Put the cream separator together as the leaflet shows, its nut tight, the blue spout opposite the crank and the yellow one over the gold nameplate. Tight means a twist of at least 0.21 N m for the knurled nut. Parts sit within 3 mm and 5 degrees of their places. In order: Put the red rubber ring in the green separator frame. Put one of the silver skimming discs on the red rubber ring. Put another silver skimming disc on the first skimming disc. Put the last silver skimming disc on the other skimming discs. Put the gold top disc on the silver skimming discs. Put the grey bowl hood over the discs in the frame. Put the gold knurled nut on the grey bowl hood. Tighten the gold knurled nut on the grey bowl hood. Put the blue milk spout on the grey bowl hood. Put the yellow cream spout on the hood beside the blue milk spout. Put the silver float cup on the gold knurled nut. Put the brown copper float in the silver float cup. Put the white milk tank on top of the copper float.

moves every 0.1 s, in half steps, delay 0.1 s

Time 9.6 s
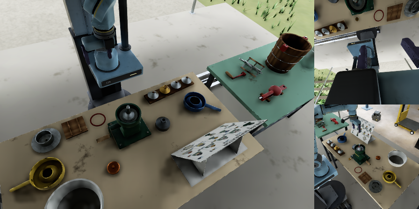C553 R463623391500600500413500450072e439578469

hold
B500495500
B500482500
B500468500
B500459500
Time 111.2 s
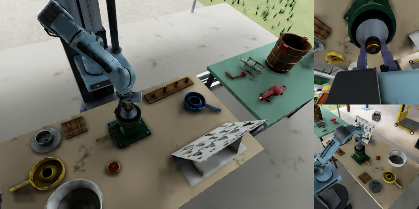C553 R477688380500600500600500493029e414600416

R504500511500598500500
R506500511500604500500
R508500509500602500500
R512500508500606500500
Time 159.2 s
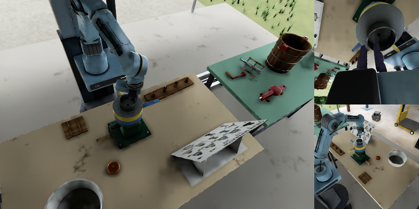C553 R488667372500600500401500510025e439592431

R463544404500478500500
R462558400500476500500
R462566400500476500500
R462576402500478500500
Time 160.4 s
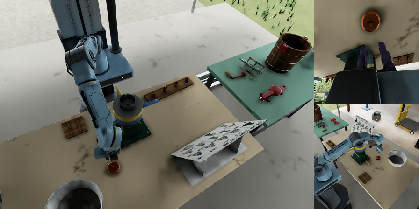C553 R468720326500600501404500472026e435636391

R496560491498498498500
R499536494
R500518498
hold
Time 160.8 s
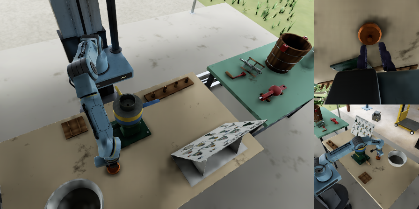C553 R468732324500600500404500470026e435642388

hold
hold
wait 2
R502508500
R502514498
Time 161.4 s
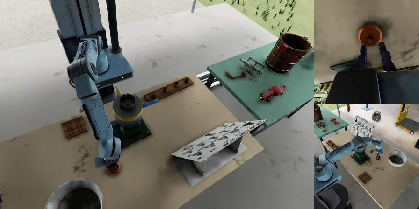C553 R468732324500600500404500470026e436643388

R502522498
R500526498
R500528500
R498522498
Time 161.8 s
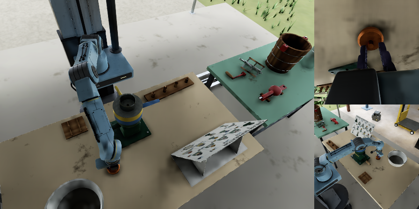C553 R468738323500600500404500470026e436646387

R498512498
R496506499
hold
R500502500
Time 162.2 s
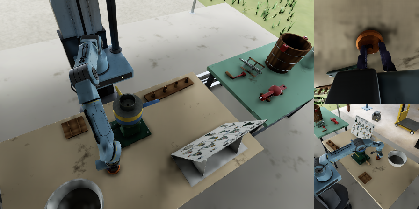C553 R467739323500600500404500470026e436647386

R500502500500500500474
R500500500
hold
hold
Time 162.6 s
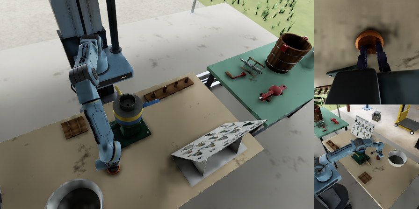C553 R467740323500600500404500471012e436647386

hold
hold
hold
hold
R500496500
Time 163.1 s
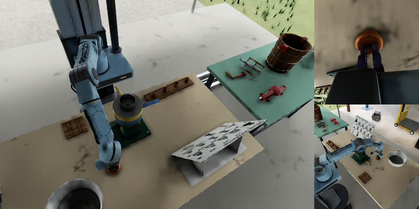C553 R467740323500600500404500470011e436647386

R500490500
R500480500
R500466502
R503444505
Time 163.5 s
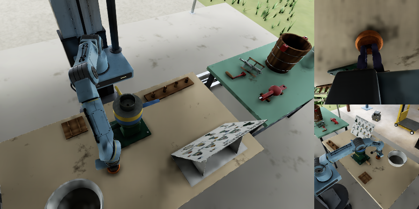C553 R467735323500600500404500471011e436644387

R504424511e492450518
R507408521e489438525
R505396525
R507384531
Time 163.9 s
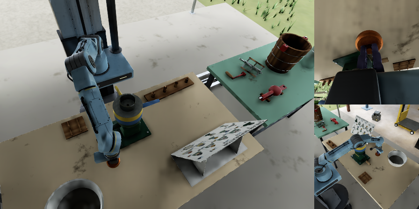C553 R468719326500600499404500471011e434635391

R508384535
R512390545
R513396552
R516400564
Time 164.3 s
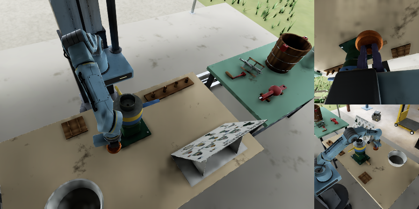C553 R471692336500600499404500471011e433614404

R518404576
R520412582
R521414588
R522426593e491440573
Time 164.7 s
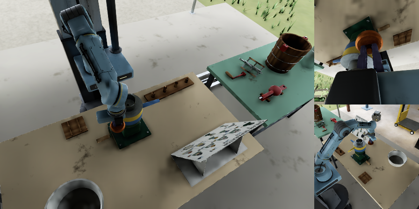C553 R475672354500600499404500471011e433598420

R525446597
R525470595
R523488589
R516504566
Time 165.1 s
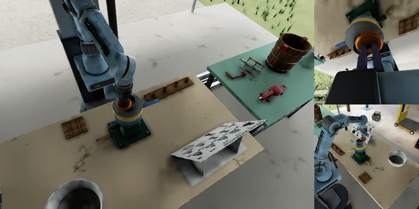C553 R481664374500600499404500471011e432588435

R511512543
R506512519
R504510507
hold
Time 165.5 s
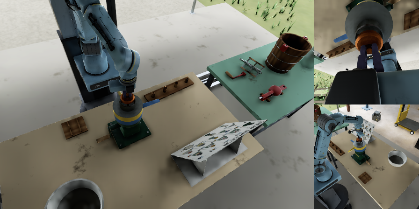C553 R482666380500600500404500471011e432587438

R500502500
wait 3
R500506500
R500514500
R500522500
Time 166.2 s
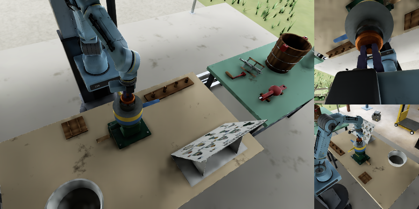C553 R482667380500600500404500470011e433587438

R500526500
R500530500
R500530500
R500524500
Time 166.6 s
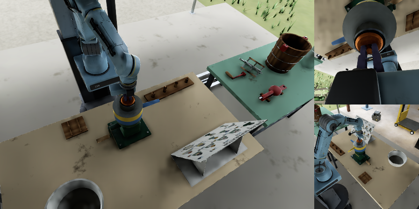C553 R482673380500600500404500470011e433588435

R500520500
R500516500
R500510500
hold
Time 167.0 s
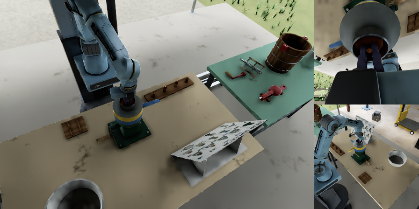C553 R483678380500600500404500470011e434589434

hold
hold
R500500500500500500514
R500500500500500500509
hold
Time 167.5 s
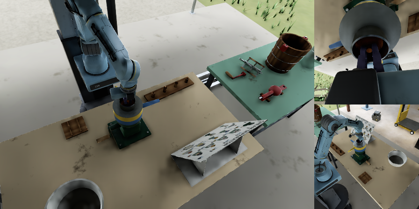C553 R482678380500600500404500470017e434589434

hold
R500498500
R500494500
R502484500
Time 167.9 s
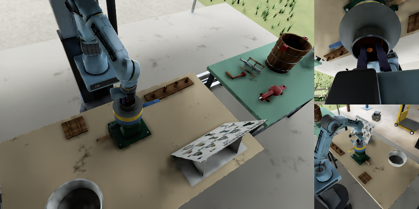C553 R482677380500600500404500470021e434589434

R502470500
R500458498500498500500
R497450495500496502500
R489456478499492504508
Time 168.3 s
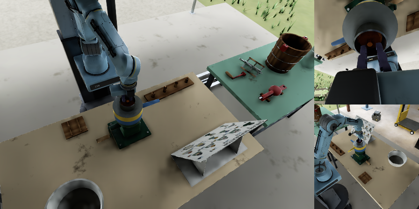C553 R483670380500600500405500470021e433588437

R478474456497484505500
R466502430497474507500
R455526407496464509500e490534437
R449544396494460511500e489544429
